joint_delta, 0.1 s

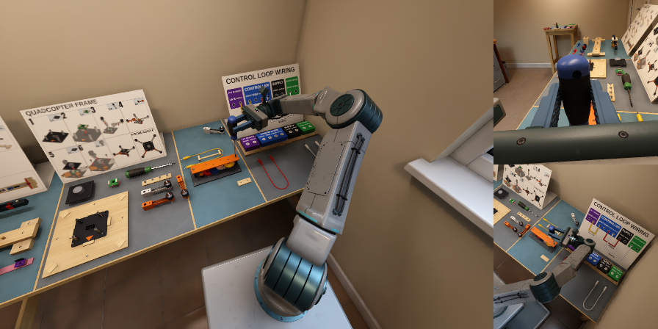R joints 50 54 49 85 39 94 60, 546 11 223, -28 96 -7, 96 28 1, 33. Torso joints 433. Base. Camera -3 127 643, 63 -19 -75, -29 -96 0

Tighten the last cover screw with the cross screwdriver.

R501499498505499493499490 B500500500
